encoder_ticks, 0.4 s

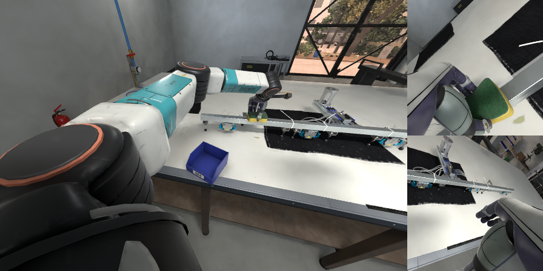R joints 114 19 -91 82 -106 81 -115, 622 9 347, 0 0 -100, 100 0 0, 93, tips 15 -10 122, 21 103 119, 4 105 123, -13 105 119, -28 101 98. L joints 95 50 -101 65 59 -67 73, 675 464 136, 0 0 -100, -66 -75 0, 44, tips 16 -14 123, 20 -73 124, 4 -72 123, -13 -68 120, -28 -68 107. Torso joints 380. Camera 97 73 500, 41 67 -62, 85 -53 0
3342,2259,1011,2982,847,2973,739,93,15,-10,122,21,103,119,4,105,123,-13,105,119,-28,101,98,3129,2620,901,2787,2721,1286,2882,44,16,-14,123,20,-73,124,4,-72,123,-13,-68,120,-28,-68,107,380

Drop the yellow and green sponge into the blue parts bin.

3341,2258,1011,2981,848,2973,738,93,15,-10,122,21,103,119,4,105,123,-13,105,119,-28,101,98,3115,2539,915,2693,2729,1288,2868,29,15,-22,122,21,-69,123,4,-71,123,-12,-65,120,-28,-67,107,380
